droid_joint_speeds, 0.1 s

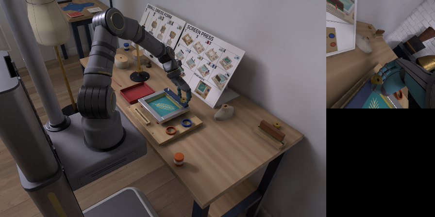R joints -53 43 -36 102 165 -52 -65, 467 69 81, 0 1 -100, 15 -99 -1, 23, tips 13 22 104, 18 58 105, 3 57 105. Torso joints 531. Base. Camera -99 -613 762, 42 64 -64, 83 -56 0

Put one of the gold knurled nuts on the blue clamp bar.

[1.31, 0.32, 1.28, -1.09, 0.00, -1.46, 1.61, 0.89, -0.009, -0.070, 0.030, 0.010, 0.060, 0.020, -0.005, 0.020, 0.009, 0.000, 0.000, 0.000, 0.00]
